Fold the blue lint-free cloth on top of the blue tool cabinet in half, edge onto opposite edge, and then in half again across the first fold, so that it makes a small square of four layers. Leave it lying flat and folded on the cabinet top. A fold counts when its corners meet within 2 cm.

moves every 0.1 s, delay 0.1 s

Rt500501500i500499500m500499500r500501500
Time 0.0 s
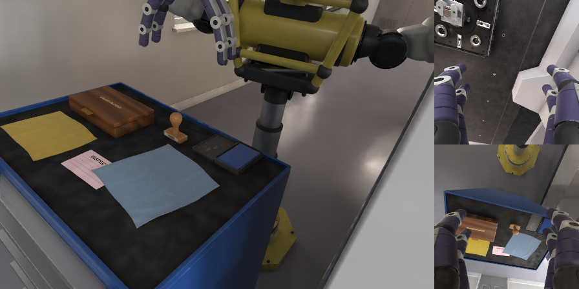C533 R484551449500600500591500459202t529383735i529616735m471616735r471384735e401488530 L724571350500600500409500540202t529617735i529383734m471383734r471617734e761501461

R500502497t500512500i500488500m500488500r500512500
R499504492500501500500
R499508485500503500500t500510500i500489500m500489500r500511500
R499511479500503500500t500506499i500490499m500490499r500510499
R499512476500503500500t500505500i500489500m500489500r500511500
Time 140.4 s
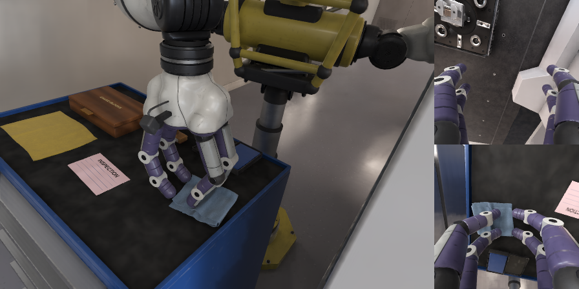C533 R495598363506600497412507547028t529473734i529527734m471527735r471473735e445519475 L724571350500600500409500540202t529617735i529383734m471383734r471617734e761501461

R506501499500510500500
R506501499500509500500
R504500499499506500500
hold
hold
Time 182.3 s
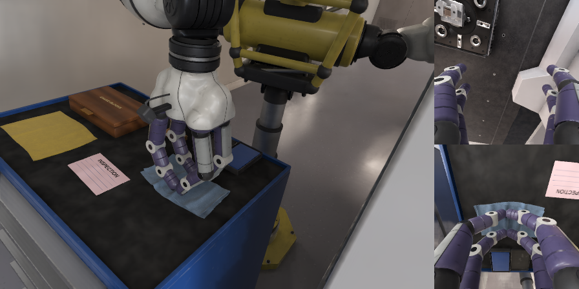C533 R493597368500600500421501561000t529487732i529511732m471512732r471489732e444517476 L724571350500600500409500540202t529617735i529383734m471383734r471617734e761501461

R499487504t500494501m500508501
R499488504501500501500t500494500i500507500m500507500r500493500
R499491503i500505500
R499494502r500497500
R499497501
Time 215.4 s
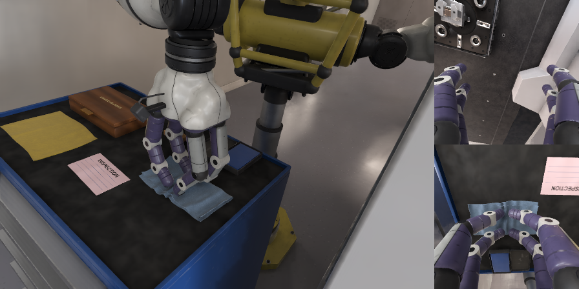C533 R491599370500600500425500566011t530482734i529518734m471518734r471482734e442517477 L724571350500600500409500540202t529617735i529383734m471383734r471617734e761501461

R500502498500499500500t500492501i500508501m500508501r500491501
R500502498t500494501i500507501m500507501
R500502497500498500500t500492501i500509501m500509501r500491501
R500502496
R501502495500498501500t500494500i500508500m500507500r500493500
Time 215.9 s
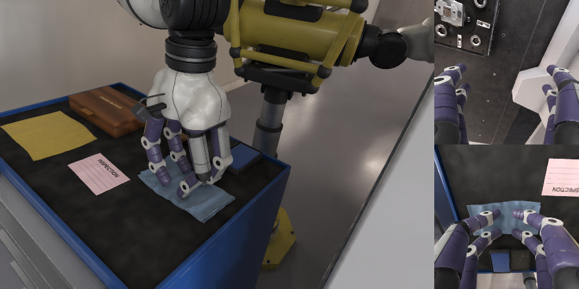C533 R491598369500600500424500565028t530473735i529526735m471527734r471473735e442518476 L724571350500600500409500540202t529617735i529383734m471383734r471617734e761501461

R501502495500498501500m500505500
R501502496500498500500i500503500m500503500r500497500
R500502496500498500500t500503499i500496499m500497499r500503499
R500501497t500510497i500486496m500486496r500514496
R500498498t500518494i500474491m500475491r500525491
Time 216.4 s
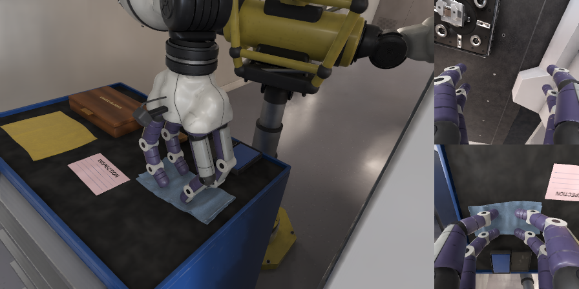C533 R492598367500600500421500562039t530468734i529532734m471532734r471468734e445519475 L724571350500600500409500540202t529617735i529383734m471383734r471617734e761501461

R500493500500498500500t500521492i500470488m500470488r500530488
R498486501500494500500t500512496i500482494m500482494r500518494
R497482503500490500500t500486506i500519508m500518508r500482508
R496483504500486500500i500522509r500481508
R494489505500483500500e495493505
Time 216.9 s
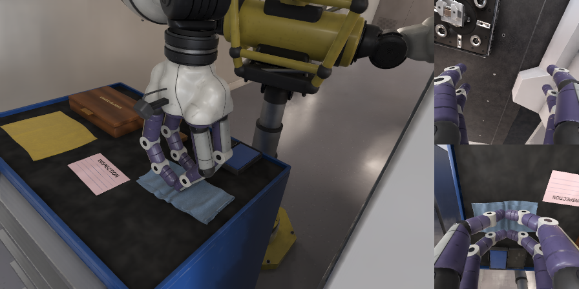C533 R491593367500600500416500555000t530484730i529509728m471512729r471488728e446517475 L724571350500600500409500540202t529617735i529383734m471383734r471617734e761501461

R493495505500482500500
R492498505500482500500
R493500506500482500500t500499500m500501500
R493500506501482500500
R493500506501482500500
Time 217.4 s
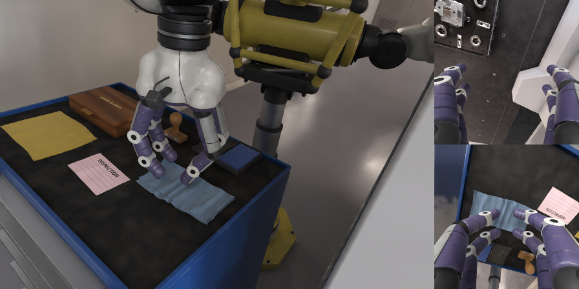C533 R488590369500600499403500524033t530471735i529529735m471529735r471471735e441516478 L724571350500600500409500540202t529617735i529383734m471383734r471617734e761501461

R493500506500482500500
R492500507500482500500e490499506
R491500507501482500500e491498507
R492500507501483500500
R492500507501483500500
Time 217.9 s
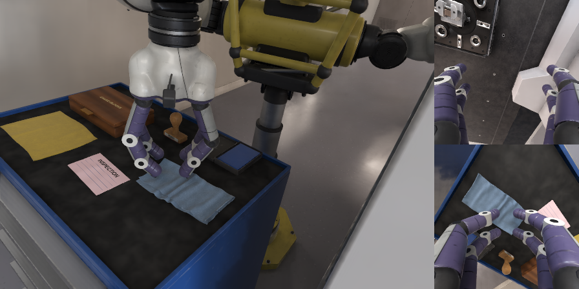C533 R484590373500600500401500489033t530471735i529529735m471529735r471471735e435516480 L724571350500600500409500540202t529617735i529383734m471383734r471617734e761501461

R491500507500483500500
R491500507500483500500
R491500508501482500500
R490500508501482500500
R490501508501482500500e490500508
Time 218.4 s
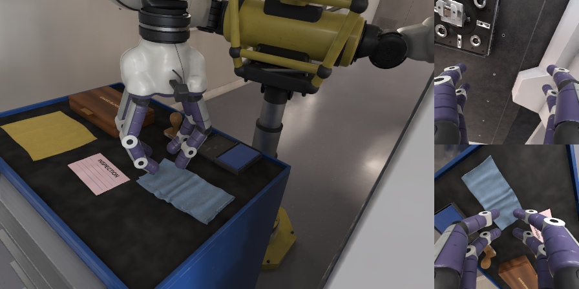C533 R479590377500600499410499456033t530471735i529529735m471529735r471471735e429518483 L724571350500600500409500540202t529617735i529383734m471383734r471617734e761501461

R490501509501482500500
R489500510501482500500
R489500509500483500500
R490500508500485500500
R492500507501488500500
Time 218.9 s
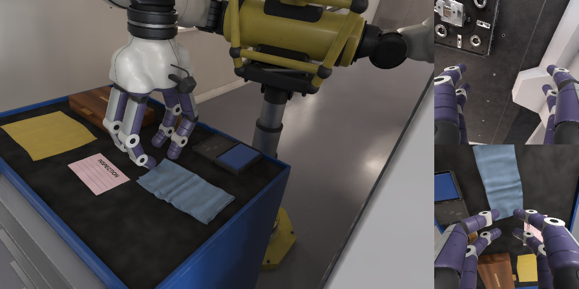C533 R473590381500600499430499428033t530471735i529529735m471529735r471471735e423519488 L724571350500600500409500540202t529617735i529383734m471383734r471617734e761501461

R496500504501493500500
hold
hold
hold
R499504500501499500500
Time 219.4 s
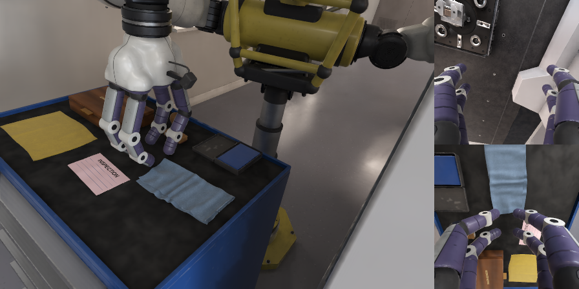C533 R471590383500600500439499421033t530471735i529529735m471529735r471471735e420520489 L724571350500600500409500540202t529617735i529383734m471383734r471617734e761501461

R497509500500497500500
R496513499500496500500
R496513499500497500500e498504500
R498512499
R499510500
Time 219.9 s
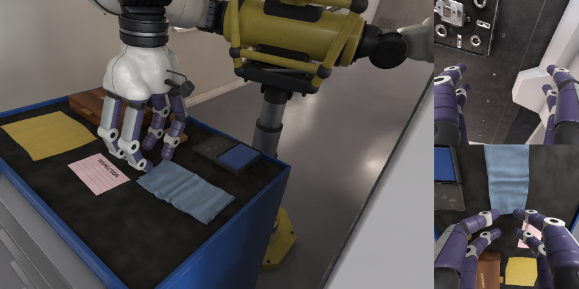C533 R470595383500600500443500418033t530471735i529529735m471529735r471471735e420522489 L724571350500600500409500540202t529617735i529383734m471383734r471617734e761501461

R500507500
R500505500
hold
hold
R500501500
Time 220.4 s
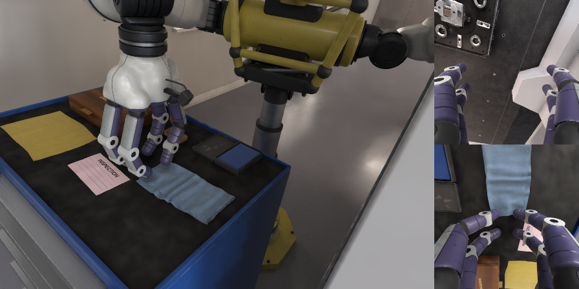C533 R469598383500600500443500418033t530471735i529529735m471529735r471471735e419523489 L724571350500600500409500540202t529617735i529383734m471383734r471617734e761501461

R500502500
R500503500
R500504500
Rt500505500i500495500m500495500r500505500
R500504500
Rt500505500m500495500r500505500
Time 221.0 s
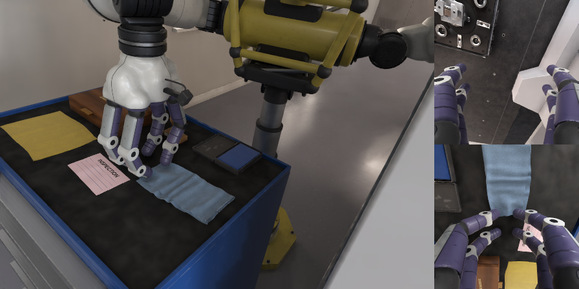C533 R469598383500600500443500418029t530473734i529527734m471527735r471473735e419524489 L724571350500600500409500540202t529617735i529383734m471383734r471617734e761501461

R500505500t500504499i500495499m500494498r500506498
Rt500512496i500482494m500481493r500519493
R500504500t500519492i500472488m500471487r500529487
Rt500519492i500473488m500473488r500527488
R500503500t500518493i500474488m500478490r500522490
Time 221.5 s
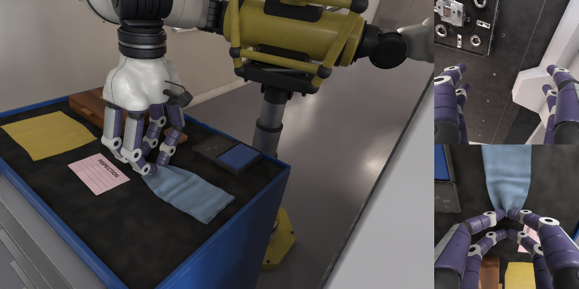C533 R469599382500600500443500418001t530486730i529512730m471510729r471490729e418524489 L724571350500600500409500540202t529617735i529383734m471383734r471617734e761501461

Rm500477490r500523490
R500503500t500516493i500475488
R500504500t500517493i500474488m500476489r500524489
Rr500524488
Ri500473488
R500505499t500518492i500473487m500475488r500525488
hold
R500505500i500473487
hold
Ri500472487
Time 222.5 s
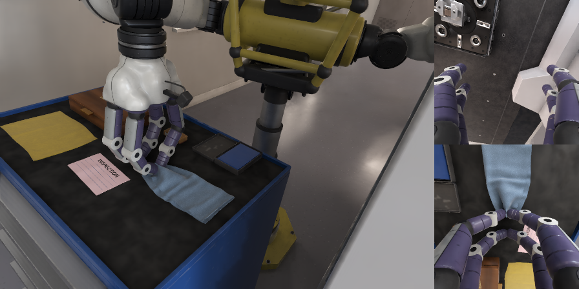C533 R469599383501600500443500418000t530487731i529512731m471510731r471491730e418524489 L724571350500600500409500540202t529617735i529383734m471383734r471617734e761501461

hold
R500500500500500500500
R501497499
R502493499501500501500m500474487
R504484498t500519491i500472486r500526487
R505475496500500501500
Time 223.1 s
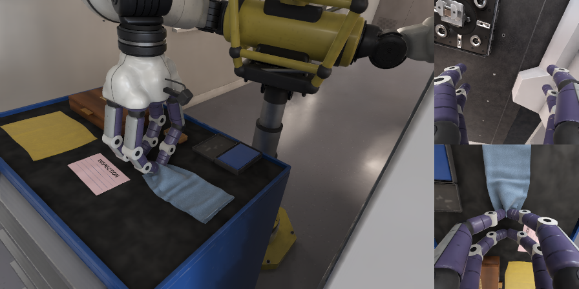C533 R470597382501600500443501418000t530486732i529512731m471510731r471491730e419524489 L724571350500600500409500540202t529617735i529383734m471383734r471617734e761501461

R508470494
R512466490e520481491
R517465487500501501500
R519465486
R520468486500501501500
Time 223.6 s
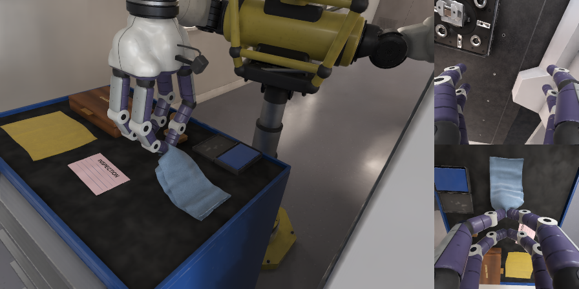C533 R476580378501600500442501419000t530486732i529512731m471510731r471491730e428516485 L724571350500600500409500540202t529617735i529383734m471383734r471617734e761501461

R520469485
R522471484499501501500
R523471482499501501500e539484487
R523473482499501501500e540485488
R525474481498501500500e539489488
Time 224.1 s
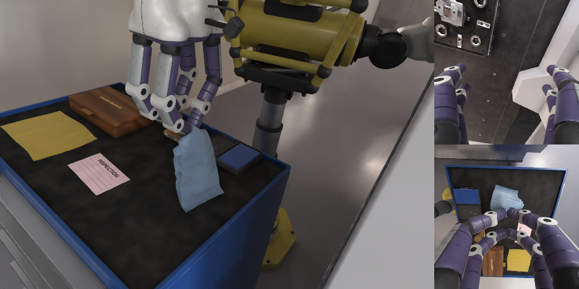C533 R487563370501600501441501419000t530486732i529512731m471510731r471491730e447509477 L724571350500600500409500540202t529617735i529383734m471383734r471617734e761501461

R526475480496501498500e536491488
R527478479495501497500e533493491
R528485477494501496500e529496493
R529492476494501496500e526499493
R530499475493501494500
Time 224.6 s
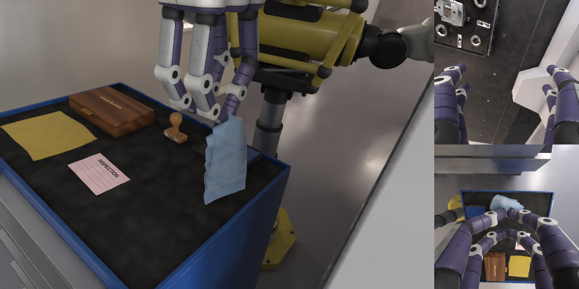C533 R502552359508600496439501421000t530486732i529512731m471510731r471491730e468505472 L724571350500600500409500540202t529617735i529383734m471383734r471617734e761501461

R531504475492501494500
R525514478493500495500
R520524482
R511531488498500499500
R504532494500500501500
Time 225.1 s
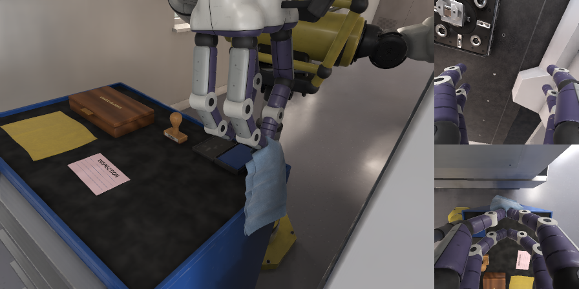C533 R517559349515598489439500421000t529486732i529512731m471510731r471491730e477510468 L724571350500600500409500540202t529617735i529383734m471383734r471617734e761501461

R499526499500500501500e486509500
R498518502500500501500
R497509502
hold
hold
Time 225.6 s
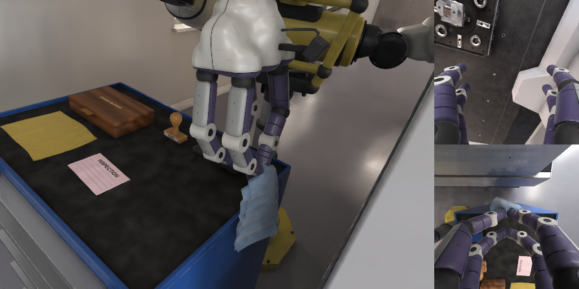C533 R516569348513599489439499421000t529486732i529512731m471510731r471491730e473514467 L724571350500600500409500540202t529617735i529383734m471383734r471617734e761501461

hold
R500500500
hold
hold
hold
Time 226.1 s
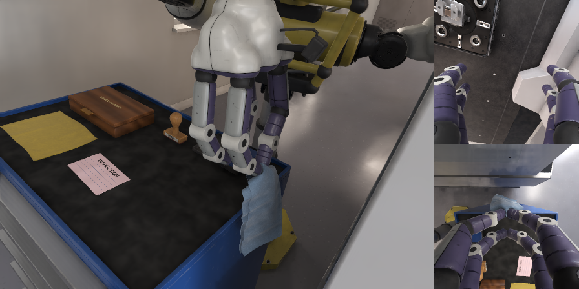C533 R516569348514598489439500421000t529486732i529512731m471510731r471491730e473515467 L724571350500600500409500540202t529617735i529383734m471383734r471617734e761501461

hold
hold
hold
hold
hold
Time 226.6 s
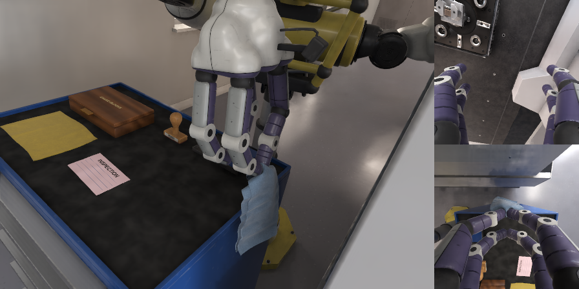C533 R516569348514598489439500421000t529486732i529512731m471510731r471491730e473515467 L724571350500600500409500540202t529617735i529383734m471383734r471617734e761501461

hold
hold
hold
hold
hold
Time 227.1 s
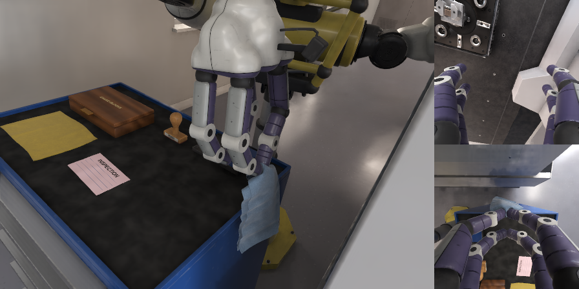C533 R516569348514598489439500421000t529486732i529512731m471510731r471491730e473515467 L724571350500600500409500540202t529617735i529383734m471383734r471617734e761501461

hold
hold
hold
hold
hold
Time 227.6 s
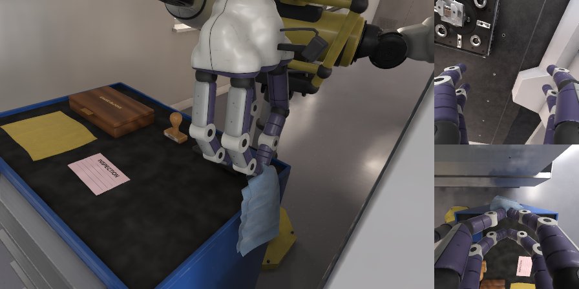C533 R516569348514598489439500421000t529486732i529512731m471510731r471491730e473515467 L724571350500600500409500540202t529617735i529383734m471383734r471617734e761501461

hold
hold
hold
hold
hold
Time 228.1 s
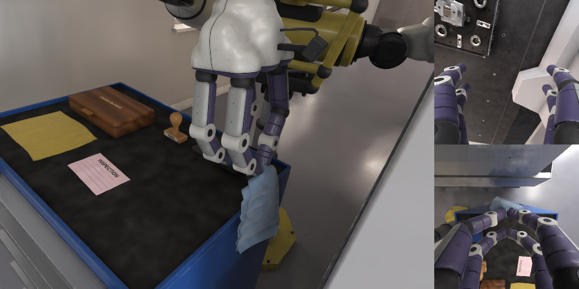C533 R516569348514598489439500421000t529486732i529512731m471510731r471491730e473515467 L724571350500600500409500540202t529617735i529383734m471383734r471617734e761501461

hold
hold
hold
hold
R497504502501500501500
R493508506502500502500
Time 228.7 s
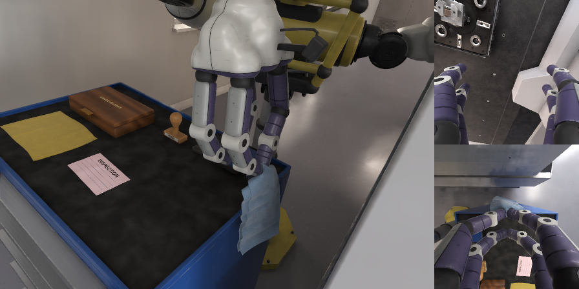C533 R516569349513599489439500421000t529486732i529512731m471510731r471491730e473515467 L724571350500600500409500540202t529617735i529383734m471383734r471617734e761501461

R489514509502500502500
R485517512502500503500
R484518513503500503500
R484517513504500503500
R484517513504500502500
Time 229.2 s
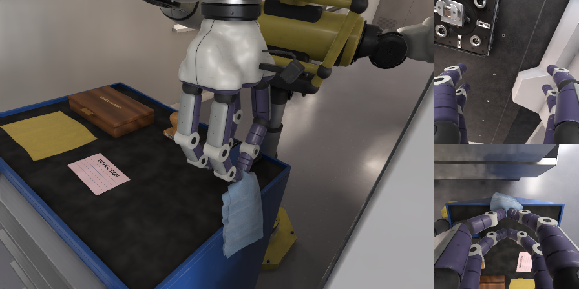C533 R509577354508599493439499421000t529486732i529512731m471510731r471491730e464517469 L724571350500600500409500541202t529617735i529383734m471383734r471617734e761501461

R483518514504500502500e483503506
R483516514503500502500
R483514515503500503500
R482515515503500502500
R482515515503500501500
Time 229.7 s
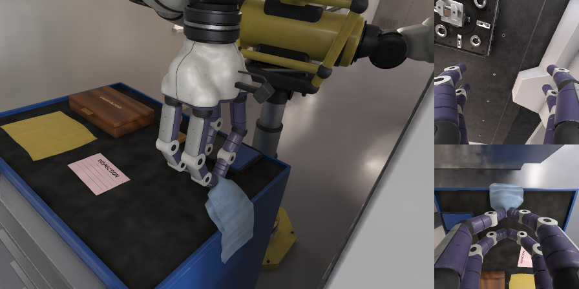C533 R500586361502600497439499421000t529486732i529512731m471510731r471491730e453519471 L724571350500600500409500540202t529617735i529383734m471383734r471617734e761501461

R481514515503500501500
R482513515502500501500
R481513515502500501500e479501511
R480513516e478502511
R483509514
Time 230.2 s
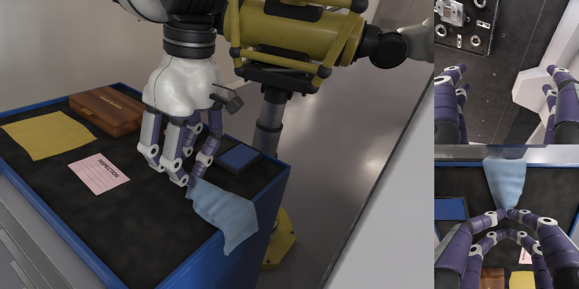C533 R489594369499600499439499421000t529486732i529512731m471510731r471491730e441521476 L724571350499600500409500540202t529617735i529383734m471383734r471617734e761501461

R486508512
R489506509
R493504506
R496501503
hold
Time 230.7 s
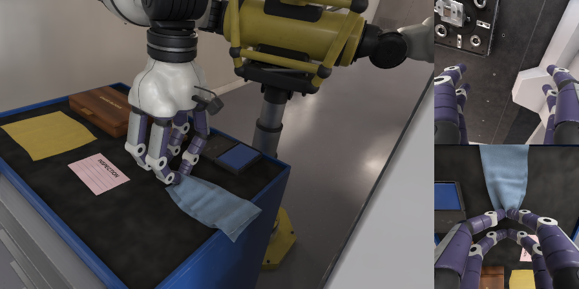C533 R483597374500600499439499421000t529486732i529512731m471510731r471491730e432523480 L724571350500600500409500540202t529617735i529383734m471383734r471617734e761501461

hold
hold
hold
hold
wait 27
R500503500
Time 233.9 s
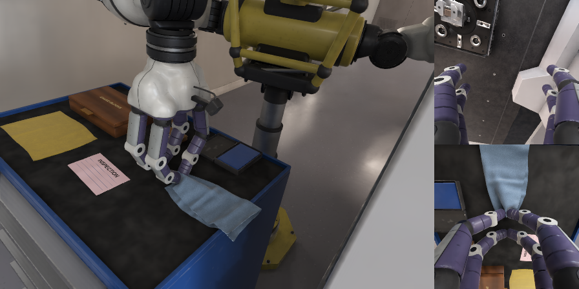C533 R483597374500600500439500421000t529486732i529512731m471510731r471491730e432523480 L724571350500600500409500540202t529617735i529383734m471383734r471617734e761501461

R500506500
R500506500
R500504500t500519492i500473487m500475488r500524488
R500502500t500517493i500475488m500477489r500523489
Ri500476489m500478490r500522490
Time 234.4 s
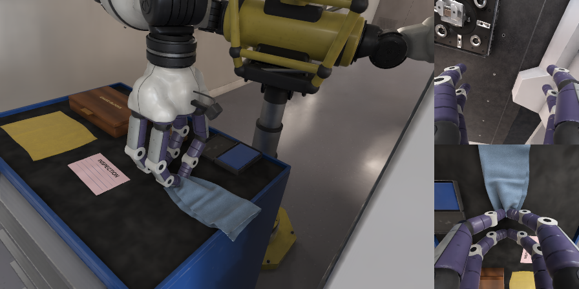C533 R483599374500600500439500421000t529486732i529512732m471510731r471491731e431524480 L724571350500600500409500540202t529617735i529383734m471383734r471617734e761501461

Rt500511496i500483493m500485494r500515494
R500501500t500500499i500498499m500501500r500499500
Rt500492502i500509502m500511503r500489503
R500501500t500491502i500511502m500512503r500488503
Rt500491503i500512503
R500501500t500489502i500513502m500508501r500492501
Rt500491502i500511503
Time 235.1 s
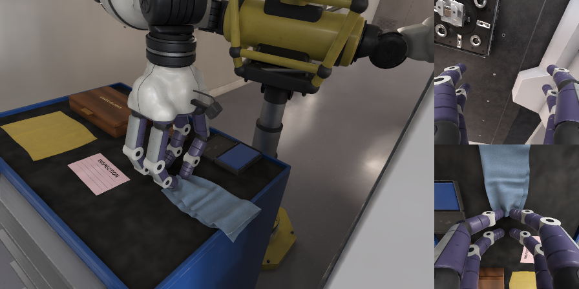C533 R483599374500600500439500421016t529479734i529520733m471521734r471480734e431524480 L724571350500600500409500540202t529617735i529383734m471383734r471617734e761501461

Rt500492501i500509502
hold
Rt500494500i500508501m500503500r500496500
hold
Rt500493500i500510501m500505500r500495500
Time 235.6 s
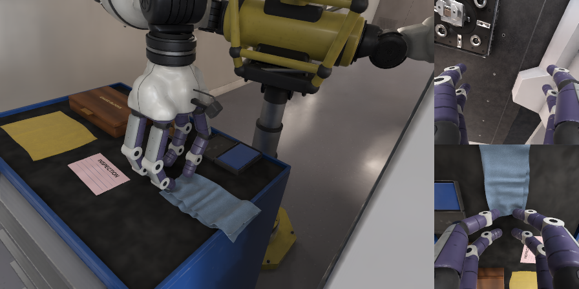C533 R483598374500600500439500421032t529470735i529528734m471526734r471474734e431524480 L724571350500600500409500540202t529617735i529383734m471383734r471617734e761501461

hold
Rt500494501i500511502m500505501r500495501
Rt500495501i500510502m500504500r500496500
Rt500494501i500511502m500504500r500496500
Rm500502500
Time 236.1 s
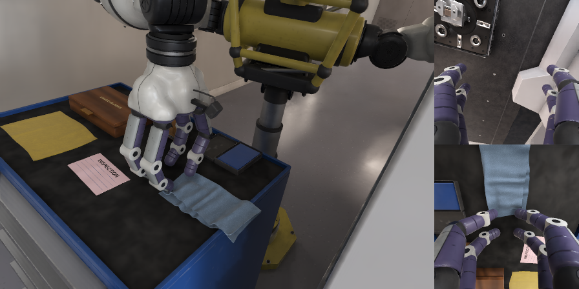C533 R483598374500600500439500421042t529466734i529533734m471532735r471468735e431524480 L724571350500600500409500540202t529617735i529383734m471383734r471617734e761501461

R499501500t500496501i500509502
R499497500t500497501i500505501m500499500r500501500
R500493500500501500500t500504499i500495499m500493498r500507498
R503486498500505500500t500510497i500484496m500487496r500513496
R505481496500510500500t500515495i500478493m500482494r500518494e511486497
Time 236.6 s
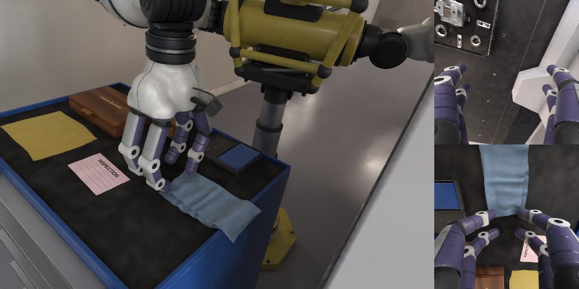C533 R483597374500600500438500421051t529462735i529539735m471533734r471467734e431523480 L724571350500600500409500540202t529617735i529383734m471383734r471617734e761501461

R508482494501515500500t500499501i500502501m500506502r500494502
R508487493501517500500i500509503
R509494492500518499500m500514504
R510498491499518499500
R511500491499518499500
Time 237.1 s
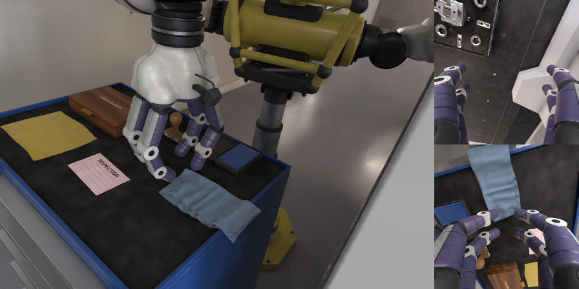C533 R487590371501600501420501440041t529467734i529533734m471533734r471467734e438519478 L724571350500600500409500540202t529617735i529383734m471383734r471617734e761501461

R512499491500518499500
R511499491500518498500e511498495
R512500490499518498500e510497496
R512500490499518499500
R513500490499518499500
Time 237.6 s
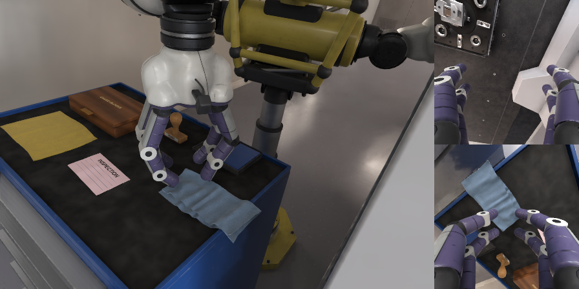C533 R493589367504600500404504472042t529466735i529534734m471534735r471466735e445519475 L724571350500600500409500540202t529617735i529383734m471383734r471617734e761501461

R513500490499518498500
R514500489499518498500
R514500489499517498500
R515500488499517499500
R515500488499518499500e514498495
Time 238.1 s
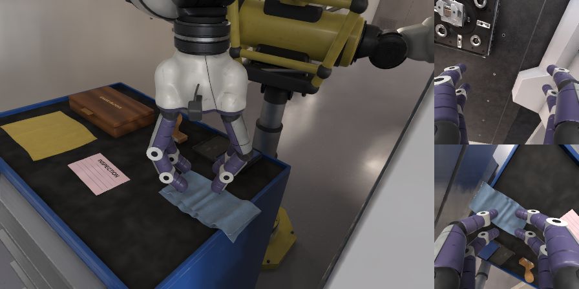C533 R501589361507600498400507506043t529466735i529534734m471534735r471466735e452520472 L724571350500600500409500540202t529617735i529383734m471383734r471617734e761501461

R515500488499518498500e514497495
R516500488499518498500
R517500487499518498500
R518500486499518499500
R518500486499517499500
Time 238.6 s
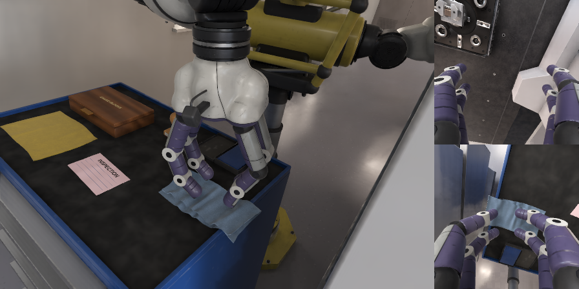C533 R509589355509600496409510539043t529466735i529534734m471534735r471466735e462520468 L724571350500600500409500540202t529617735i529383734m471383734r471617734e761501461

R516500488499515499500
R513500491499512499500
R508500494
R502500498499501500500
R500500500499500500500
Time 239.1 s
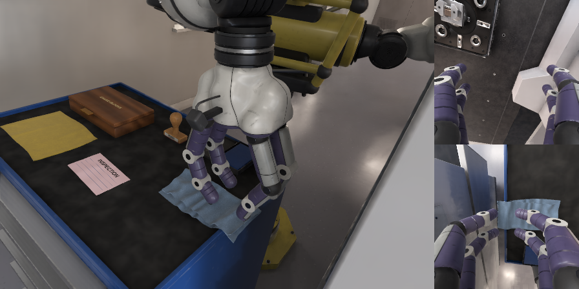C533 R517589349510599494421511561043t529466735i529534734m471534735r471466735e472521466 L724571350500600500409500540202t529617735i529383734m471383734r471617734e761501461

hold
R500500500
R500500499
R502503496499500499500
R505505494499501499500
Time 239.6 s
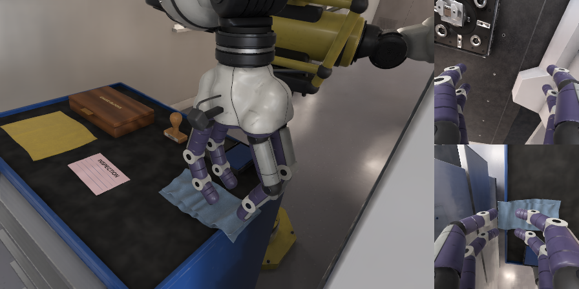C533 R517589349509599493421512561043t529466735i529534734m471534735r471466735e471521466 L724571350500600500409500540202t529617735i529383734m471383734r471617734e761501461

R506509493498502498500
R506511493
R504513495
R503511496e501502500
R502509498
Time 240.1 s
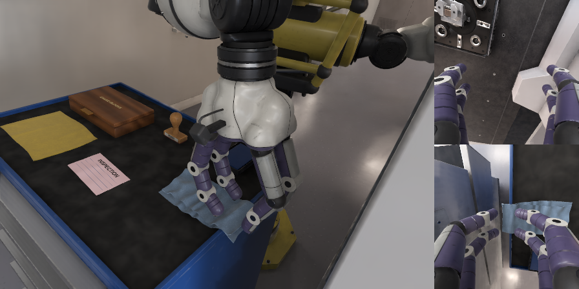C533 R520594346512599491423515562043t529466735i529534734m471534735r471466735e473524465 L724571350500600500409500540202t529617735i529383734m471383734r471617734e761501461

R501505500
R500504500
R500503500
hold
R500500500
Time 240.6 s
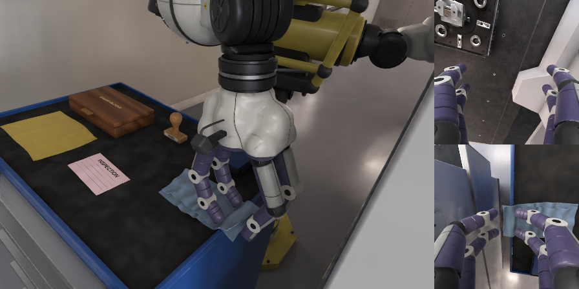C533 R520597345511599491423515562043t529466735i529534734m471534734r471466735e472525464 L724571350500600500409500540202t529617735i529383734m471383734r471617734e761501461

hold
hold
hold
hold
hold
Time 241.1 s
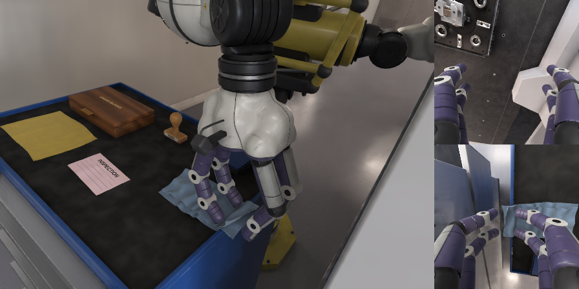C533 R520597345512599491423515562043t529466735i529534734m471534734r471466735e472525464 L724571350500600500409500540202t529617735i529383734m471383734r471617734e761501461

hold
hold
hold
hold
hold
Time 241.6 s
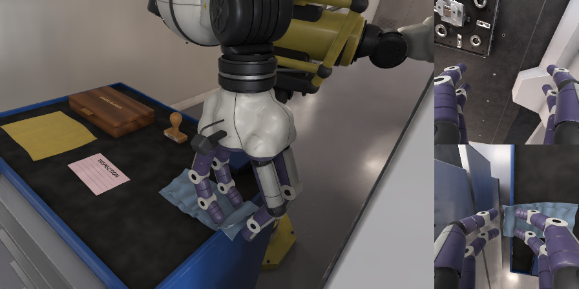C533 R520597345512599491423515562043t529466735i529534734m471534734r471466735e472525464 L724571350500600500409500540202t529617735i529383734m471383734r471617734e761501461

hold
hold
R500501500
R499501501
R498501502
